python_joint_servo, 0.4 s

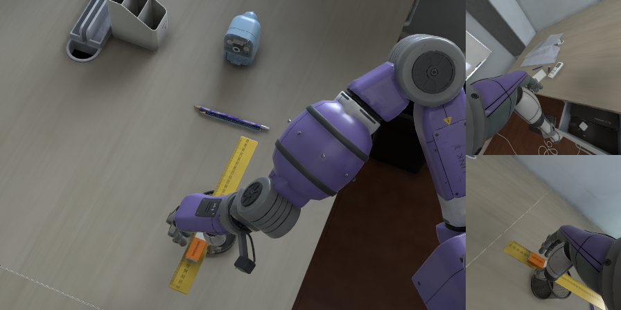R joints 42 128 -18 125 74 -51 90, 448 -444 122, 0 0 -100, 71 -70 0, 33, tips 15 23 124, 23 71 125, 6 71 125, -10 40 66. L joints 139 18 -62 110 72 -115 82, 480 -9 269, 0 0 -100, -100 0 0, 96, tips 15 12 123, 21 -106 124, 4 -106 125, -13 -107 122. Torso joints 243. Camera 616 14 1318, -21 -43 -88, -93 38 3
right.servo_j([0.728, 2.238, -0.322, 2.182, 1.289, -0.894, 1.572])
right.gripper.move(0.033)
right.move_thumb(0.015, 0.023, 0.124)
right.move_index(0.023, 0.071, 0.125)
right.move_middle(0.006, 0.071, 0.125)
right.move_ring(-0.010, 0.040, 0.066)
left.servo_j([2.426, 0.314, -1.089, 1.925, 1.260, -2.010, 1.440])
left.gripper.move(0.096)
left.move_thumb(0.015, 0.012, 0.123)
left.move_index(0.021, -0.106, 0.124)
left.move_middle(0.004, -0.106, 0.125)
left.move_ring(-0.013, -0.107, 0.122)
torso.move(0.243)

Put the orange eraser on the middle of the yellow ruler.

right.servo_j([0.730, 2.234, -0.330, 2.194, 1.273, -0.895, 1.588])
right.move_ring(-0.010, 0.040, 0.067)
